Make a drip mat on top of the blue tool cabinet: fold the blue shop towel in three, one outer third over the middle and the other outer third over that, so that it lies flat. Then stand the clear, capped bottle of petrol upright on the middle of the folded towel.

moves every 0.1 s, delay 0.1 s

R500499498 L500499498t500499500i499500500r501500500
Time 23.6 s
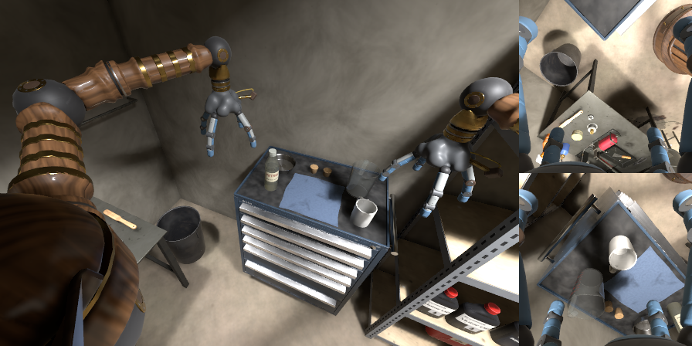C541 R630616367500600500409500541196t500390679i609500679m500609679r391500679e661558267 L472604421500600500591500459195t500610679i610500679m500390679r390500679e392546354

R498500499500504500500t500503501i496500501m500496501r504500501 L503499497500499500500t500497501i495500502m500505502r505500502
R494500499500510500500t500512503i482500505m500482505r518500505 L507500495500497500500t500488503i482500505m500519505r518500505
R488501500500513500500t500505500i496500500m500496500r504500500 L513502492500496500500t500496500i496500500m500504500r504500500
R484502500500514499500t500501499i501500499m500501499r499500499 L518503490499497501500t500498499i500500498m500500498r500500498
R482503500500515499500t500504501i493500501m500493501r507500501 L520504489499497501500t500501498i504500497m500496497r496500497
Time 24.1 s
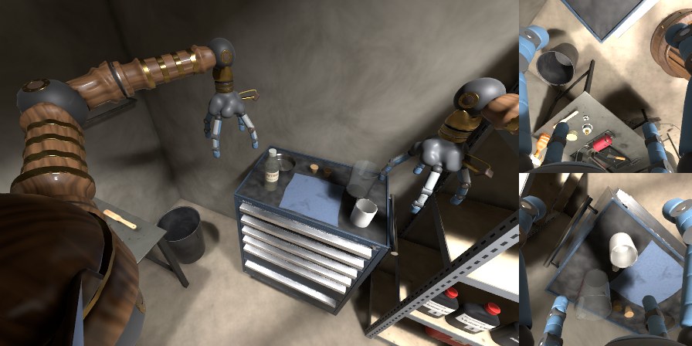C541 R626616367500600500416501555182t500398680i600500681m500600681r400500681e660558269 L476605419500600500593500463182t500602680i600500681m500400681r400500681e393546355

R482503501500515499500t500499499i502500498m500502498r498500498e493497511 L520505489499496500500t500499499i499500498m500500498r501500498
R481503501499514499500t500503499i499500498m500499498r501500498 L520505488499496500500t500496499i497500499m500503499r503500499
R481503501499514499500t500502498i502500497m500502497r498500497 L520505488499496501500t500498500i499500500m500501500r501500500e516499509
R481504501500514499500t500504499i498500499m500498499r502500499 L520506489499496501500t500488502i485500503m500515503r515500503e517499509
R482504501500514499500t500504500i495500500m500495500r505500500 L520506490499496500500t500499500i497500500m500503500r503500500e516502509
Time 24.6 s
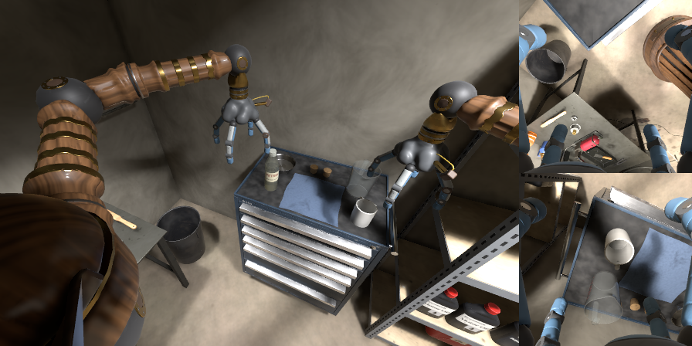C541 R616619368503600498435503576179t500401679i600500679m500600679r400500679e657557274 L487608414498600497595501470180t500600679i600500679m500400679r400500679e399546358

R483505501499514500500t500504500i495500500m500495500r505500500 L520506490499497500500t500498499i497500499m500503499r503500499
R483505502499514500500i495500500m500495500r505500500 L520507490498497500500t500500499i500500498m500500498r500500498
R482506502499514499500t500502500i495500500m500495500r505500500 L519508490498496501500i497500499m500503499r503500499
R482506502499514499500t500502500i495500500m500495500r505500500 L519508491498496501500t500496500i495500500m500505500r505500500
R482506502498514499500t500507500i495500500m500495500r505500500 L519509491498496500500t500495500i495500500m500505500r505500500
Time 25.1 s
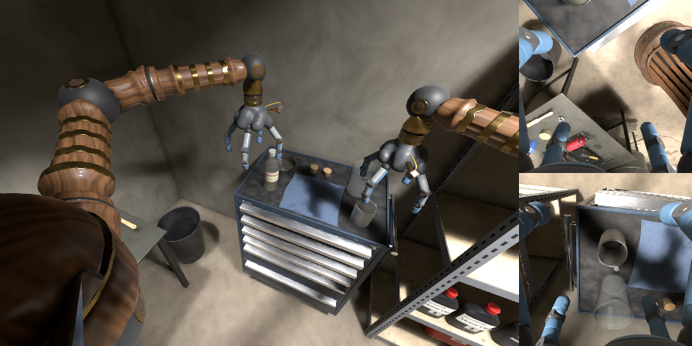C541 R606622370504600496458506591167t500406679i593500679m500593679r407500679e653558280 L497613409497600494597501477167t500594679i592500679m500408679r408500679e407547362

R483507502498514499500t500503500i495500500m500495500r505500500e488502515 L519510491499496500500t500495500i495500500m500505500r505500500
R483508503499514500500t500507500i495500500m500495500r505500500e488502515 L519510492499497501500i495500500m500505500r505500500
R485508503499514500500t500502500i494500500m500495500r506500500 L519510492498497501500t500497500i495500500m500505500r505500500e519505508
R485509503498514499500t500507500i494500500m500494500r506500500 L519511492498496500500t500492500i494500500m500505500r506500500e519506508
R485510503498514499500t500502500i495500500m500494500r505500500 L518512492498496500500t500496501i492500501m500508501r508500501e519508508
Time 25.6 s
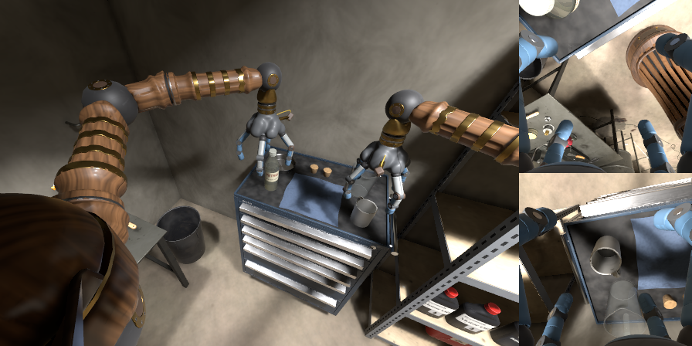C541 R596626372504600491485509598153t500413679i585500679m500585679r415500679e647559287 L508619406497599490599502484153t500588679i584500679m500415679r416500679e415550366

R485511504498514500500t500507500i494500500m500494500r506500500 L517513493498496500500t500487501i479500500m500521500r521500500
R486511504498515500500t500502500i492500500m500492500r508500500 L517513494498496500500t500499500i496500500m500504500r504500500
R487511503498515500500t500512500i479500499m500480499r521500499 L517514494498497500500t500495499i499500499m500502499r501500499
R488511504499514500500t500501500i496500500m500496500r504500500 L517515494498497500500t500501499i496500499m500505499r504500499
R488513504498514500500t500505500i499500500m500499500r501500500 L516515494498496501500t500490500i480500498m500520498r520500498
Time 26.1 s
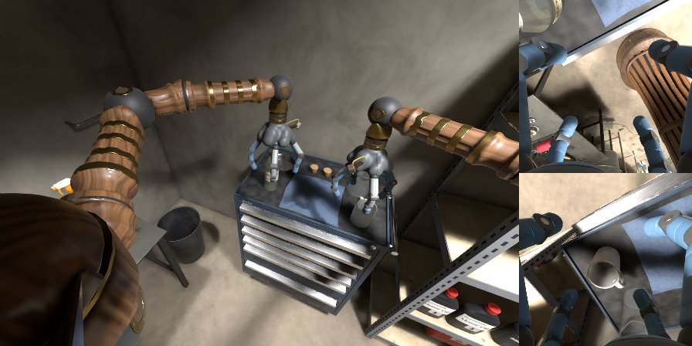C541 R588633375501599486513514598127t500423679i569500678m500569678r431500678e641562293 L517627403497599486600502491133t500579679i574500679m500426679r426500679e423554369

R489514504498514500500t500501500i504500501m500504501r496500501 L516515495497496501500t500498500i498500500m500501500r501500500
R489514504498514500500t500503500i499500500m500498500r501500500e488507511 L515516496497496500500t500495500i503500501m500497501r497500501
R491514505498514500500t500505500i497500500r503500500e488509511 L514517496498496500500t500497500i500500501m500500501r500500501
R491514505498514500500t500505500i495500500m500495500r505500500e489513509 L513517497498497500500t500490499i485500498m500515498r515500498
R491515504498514501500t500505500m500496500e490513508 L514517497498496500500t500498500i498500500m500502500r502500500
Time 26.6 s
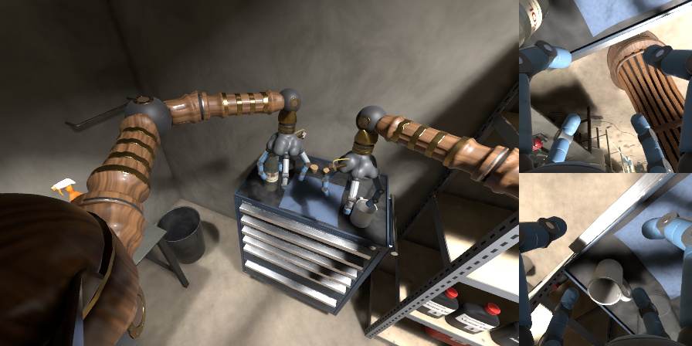C541 R582641378497598481539518590123t500427679i570500679m500570679r430500679e636568299 L525637401497598480600503498118t500571679i566500679m500434679r434500679e431561372

R493515505498514501500t500505500i495500500m500495500r505500500e489512509 L513518498498496500500t500495500i501500500m500499500r499500500
R494515505498514501500t500505500i495500500m500495500r505500500 L513518498498496500500t500500501i503500501m500498501r498500501
R495517505498515501500t500505500i495500500m500495500r505500500 L511519499497496500500t500495500
R496516505498515501500t500505500i495500500m500495500r505500500 L511519499497497500500t500495500i498500500e518513503
R496516505498514501500t500505500i495500500m500495500r505500500 L511519499498497500500t500495500i496500500m500504500r504500500
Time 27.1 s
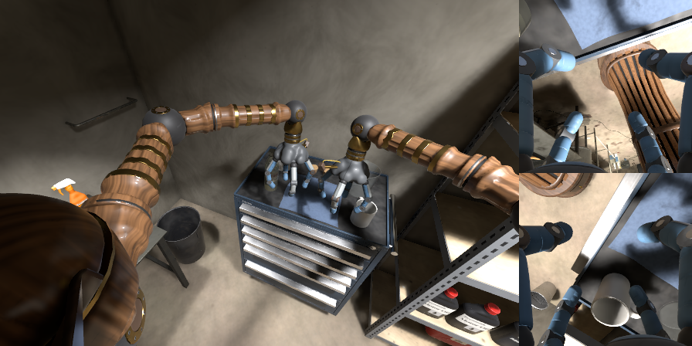C541 R578650381490597478563523574109t500435679i563500679m500563679r437500679e631574302 L532647401498597474600503505106t500565679i562500679m500439679r439500679e438569374

R496516505498514502500t500505500i495500500m500495500r505500500 L510519500498496500500t500495500i496500500
R497517505498514502500t500505500i495500500m500495500r505500500 L509520500497496500500t500495500i495500500m500505500r505500500
R498517505498514502500t500505500i495500500m500495500r505500500e493511503 L509520501497496500500t500495500i495500500m500504500r504500500
R499516505499514502500t500506500i495500500m500495500r505500500 L508519501497496500500t500495500i495500500m500505500r505500500
R500514504499515502500t500506500i495500500m500495500r505500500 L506517501498496500500t500495500i495500500m500505500r505500500
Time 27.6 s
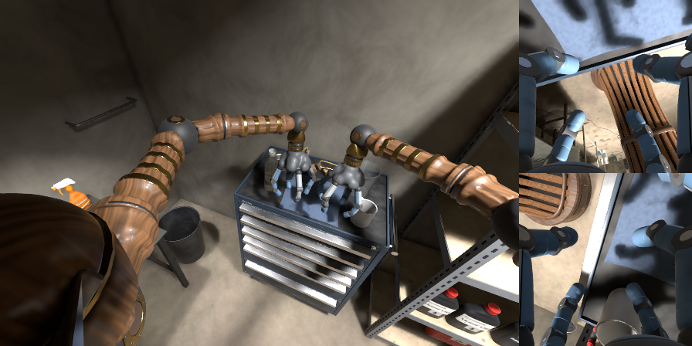C541 R576660385481596478579528554094t500442679i556500679m500556679r444500679e628580303 L538659401500595468599504512093t500557679i556500679m500444679r444500679e445576374

R500512502498515502500t500506500i495500500m500495500r505500500 L505514501498496499500t500495500i495500500m500505500r505500500
R500508501498514502500t500503499i496500499m500497499r504500499 L504510500497496499500t500495500i496500500m500504500r504500500
R500504500499510502500t500511497i484500496m500485496r516500496 L502505500t500491498i488500497m500512497r512500497
R500501499t500502500i498500500m500498500r502500500 L501502499499499500500t500498500i499500500m500501500r501500500
R500499499501501500500t500507499i491500498m500491498r509500498
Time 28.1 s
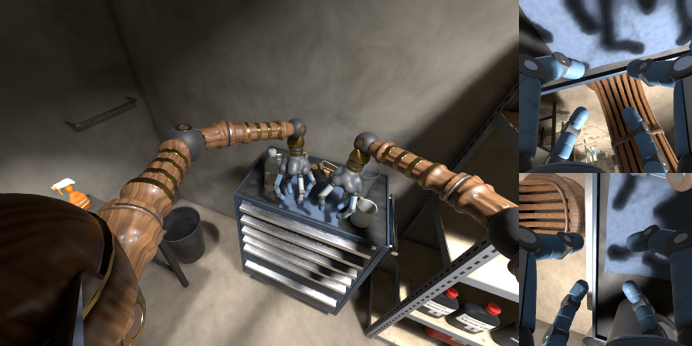C541 R576665387473594480589533533072t500453677i544500677m500545677r456500677e629586302 L539665402502593464598504518073t500547678i546500677m500454678r454500678e449582374

Rt500496501i506500502m500505502r494500502
Rt500497501
hold
R501499498
R501498497 L500498497
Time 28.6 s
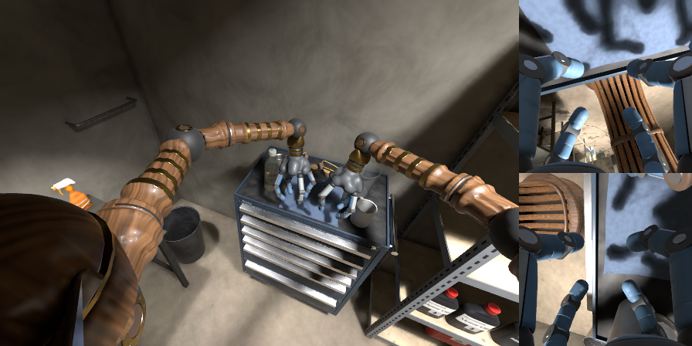C541 R576665387473594480589532533078t500451679i549500679m500548679r452500679e629586302 L540665402502593464598505518079t500549679i549500679m500451679r451500679e449582374

hold
L500498498
R500499498
hold
R500501498t500501500 L500500499t500498500i498500500m500502500r502500500
R499507499t500504499i494500499m500495499r505500499 L500506499t500496499i495500499m500505499r505500499
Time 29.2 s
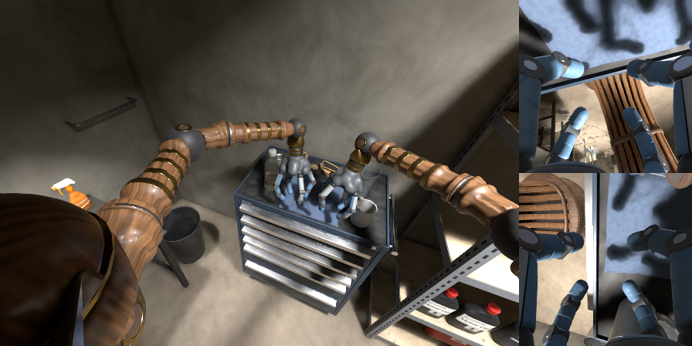C541 R576665387473594480589532533079t500451679i549500679m500549679r451500679e630586302 L540664402502593464598505518079t500549679i549500679m500451679r451500679e449582374

R498513500t500503500i497500500m500498500r503500500 L500513499t500497500i498500500m500502500r502500500e510506500
R498518500t500502499i497500499m500497499r503500499 L499518500t500498500i498500500m500502500r502500500
R499521500t500505499i493500498m500493498r507500498e490510505 L499520501t500495498i493500498m500507498r507500498
R500519500t500504500i497500500m500496500r504500500 L500519500t500496500i496500500m500504500r504500500
R500515499t500503501i498500501m500498501r502500501 L500516498t500498500i498500500m500502500r502500500
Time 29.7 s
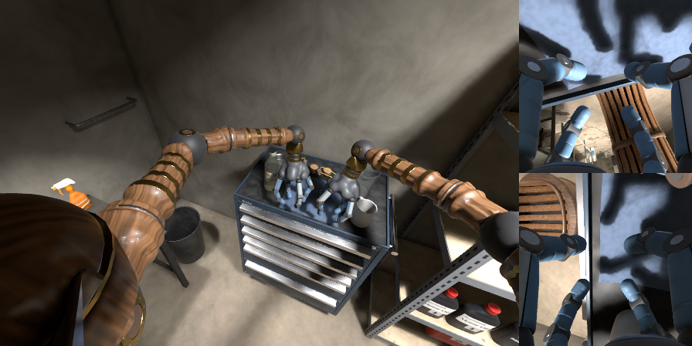C541 R575674387473594480589533533067t500456678i543500677m500543677r457500677e627590302 L539673403502593463598505518067t500543678i543500678m500457678r457500678e450585373

R500514498t500501500i498500500m500498500r502500500 L500513498t500495499i494500498m500506498r506500498
R500512498t500507498i489500497m500490497r510500497 L500511498t500500501i500500501m500500501r500500501
R499506498t500500501i500500501m500502501r500500501 L500506498t500496499i494500499m500506499r506500499
R499503498t500499501m500507504 Lt500502501i505500503m500497502r497500502
Ri506500502m500512505 Li508500504m500498501r498500501
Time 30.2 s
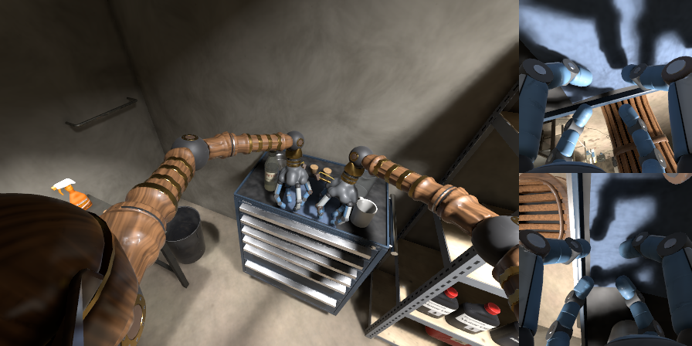C541 R575679388473594481589532533054t500460678i538500678m500534675r462500678e626593303 L539679403502593464598504518059t500540678i535500676m500461678r461500678e451589373

Rm501513506 Li510500504
R500501499500501501500t500499500m501514506r499500500 L501501499500501500500i512500505
R501499501m501516507 L502499501i513500505
R503498503m501517506 L503497504i514500505
R504499505501501500500m501517506 L503499506501500500500i514501505
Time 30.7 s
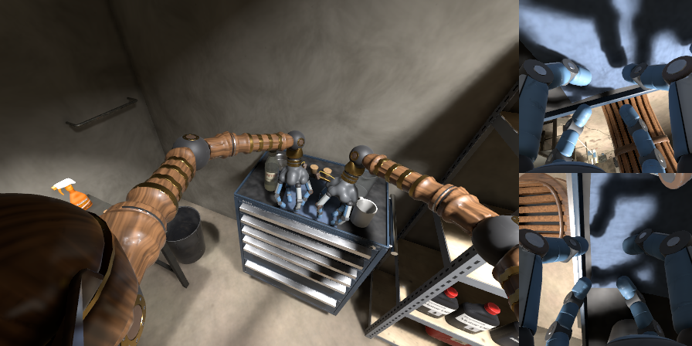C541 R575678389473594481589532532060t500458679i542500679m499537678r458500679e626593303 L540678404502593464598504517064t500542679i538499677m500458679r458500679e452589374

R503502505502501499500m502517505 L502501505502500499500i513501504
R503503503506501497500m502516504 L501502503506500497500i513501504
R502504501510501496500m503517504e513496492 L501504501510499495500i513501504
R501505499512501495500e516497489 L500505499512499495500e479497500
R500506497512501495500m503517504e516500488 L499505498512499495500i514502504e478497499
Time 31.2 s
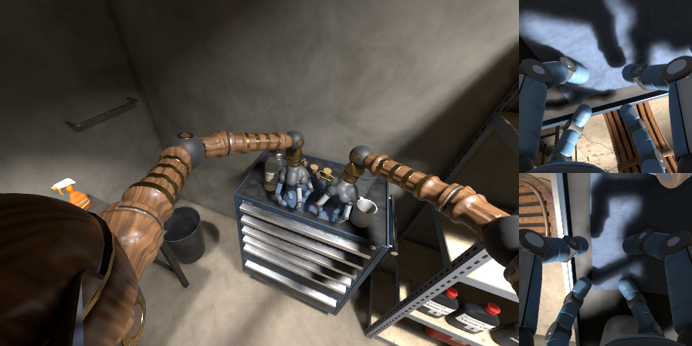C541 R577678391478597492591523533064t500458679i542500679m499541679r458500679e629591302 L541678407507597476598498518064t500542679i540499678m500458679r458500679e448588374

R499506497511501496500m503516504 L499505497510499494500e478499498
R500506498509500497500t500503500i497500500m501504502r502500500 L499506498508499495500t500498500i504501502m500502500r502500500e484502498
R501506499505500499500t500504499i495500498m500495499r506500498 L500506500504499497500t500497499i496500499m500505499r505500499
R502506500t500502500i497500500m499497500r503500500 L500505501t500494498i489500497m500510497r510500497
R503506500t500501500i499500500m500498500r501500500 L500505501t500490496i484500494m500515494r515500494
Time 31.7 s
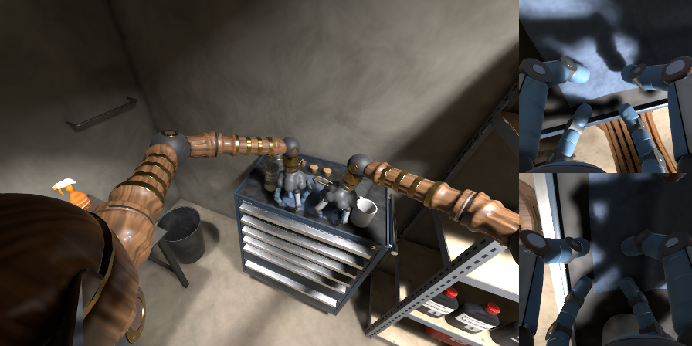C541 R577680392486599508593511535061t500461678i539500678m501540678r461500678e637589297 L541680407514599491597488519059t500540678i539500678m499461678r461500678e438586374

R503506499t500504499i495500499m500496499r504501499 L500505501t500493498i490500497m501509497r510500496
R503506499t500508497i488500496m500491497r510502497 L500502501t500493498i491500497m501509497r509500497
R502505499i490500496m499493498 L500500502t500498500i499500500m501502500r502500500
R502504499t500509497i488500495m499490497r511502496 L499500502t500496499i495500499m500505499r505500499
R503502499t500504499i495500499m499497500r504501499 L499499501t500499500i500500501m500501501r501500500
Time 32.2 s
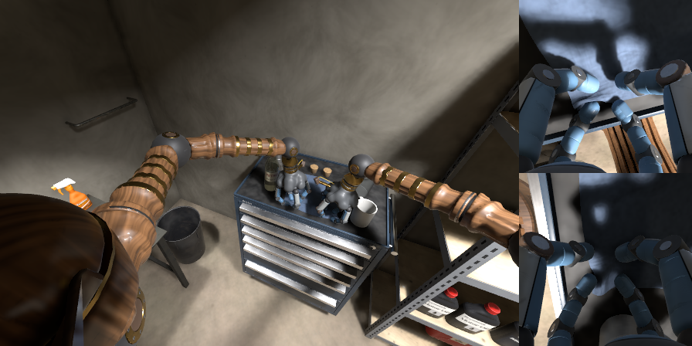C541 R578681392485599507593512535042t500468676i529500675m501529674r472499675e637590296 L541681408514598490597488519035t500530675i524500673m500475673r474500674e438587373

R503501499t500505498i493500498m499495499r506500498 L499499501t500496500i496500500m500504500r505500499
R502500499t500501501i499500501m499500502r501500501 L500499501t500499501i500500501m500500501r501500501
R503500499t500504500i495500499m500497500r505500500 L500500502t500496499i496500499m500504499r504500499
R503500500t500505499i495500498m500496499r506500498 L500500502t500498500i499500501m500501501r501500501
R503501500t500506498i493500498m500495499r507500498 L499500502t500496499i496500499m501504499r505500498
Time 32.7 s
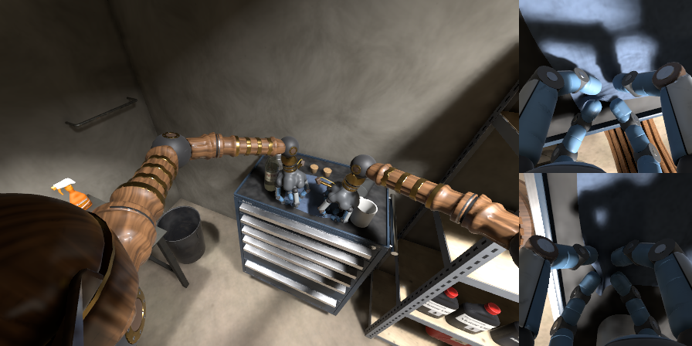C541 R580681392484598507593512535028t500474675i522500673m500522673r478500673e637590295 L540681409514598490597488519027t500526675i520500673m499479673r478500673e438587373

R503500500i494500498m500496499r505500498 Lt500499501i500500501m501500501r501500501
R503499500t500503499r504500499 L499500501t500497499i496500499m501504499r505500498
R503499499t500503500m500498500 L500499502t500499500i500500501m500500501r501500501
R503500499i498500500m500498500r502500500 L500500502t500496499i496500499m500504499r505500498
R503500500t500502500i498500500m500497500r502500500 L500500501t500499501i500500501m500500501r500500501
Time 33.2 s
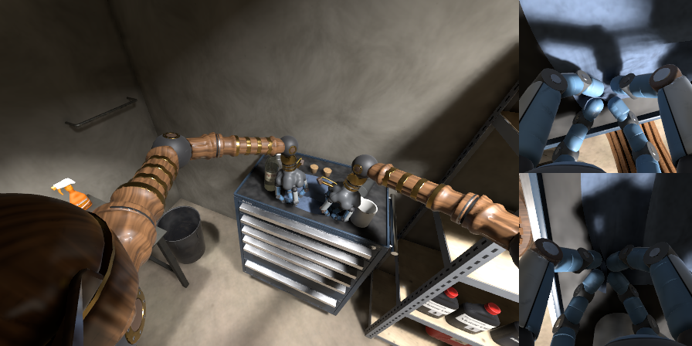C541 R581682392484598507593512535017t500481673i515500671m500517672r485500671e637591295 L540682411514598490597488519020t500522674i517500673m500482673r482500673e438587372

R502499500t500502500i497500500r503500500 L500500501t500497499i497500499m500504499r504500498
R502499500t500502500m499497500 L500499501t500500501i500500501m500500501r500500501
R503499500t500502499i497500499r503501499 L499499502t500497499i497500499m501503499r503500499
R503499499t500503499i497500499m499497499r503501499 L499498502
R503498499m499497499r504501499 L500498502t500497499i497499499m501503499r504500499
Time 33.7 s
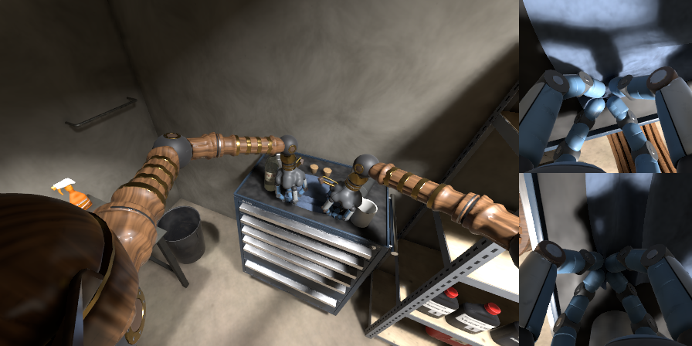C541 R582682393484598507593512535011t500483673i513500671m501514672r487499672e637591295 L540682412514598490597488519014t500519674i514501672m500485673r485500673e439588372

R502498499t500502500 L500498501i497499499m500503499
R501498499t500502500i497500499m499496499 Lt500498500i497499499m500504499r503500499
R500497499i496500499m499496498r504501498 L500498499t500498500i496499499r503500499
R500493499500500499500 L501493498501500501500i496499499m501505499r503500499
R500489499499500498500t500503499i495499498m499495498r505502498 L501488498502500502500t500497499i495499498m501505498r504500499
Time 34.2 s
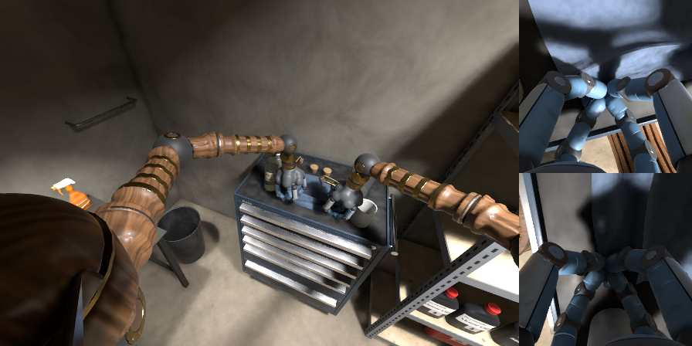C541 R583681393484598507593512535009t500485674i512501672m501513672r488498672e637590294 L540681413514598490597488519010t500516674i512501672m499487673r488500672e439587372

R500483499498500497500 L502483498502500503500t500497499i494499498m501506497r505500498e510486503
R499481500498500497500 L501482498502500503500t500497499i494498497
R500488499499500498500t500503499i494499498r506502498 L501487499t500497499i494498497m502506497r505500497
Ri494499497m499495497r506502497 Lt500496499i494498497r506500497
Rt500504499
